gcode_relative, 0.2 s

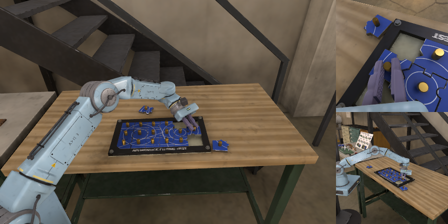R 707 -8 41, -3 -86 -51, -100 4 -1, 13. Base. Camera 178 -485 594, 54 63 -56, 75 -66 -3

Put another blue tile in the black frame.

G91 G1 X0.0 Y-0.3 Z-4.6 A0.0 B0.0 C0.0 S0.2
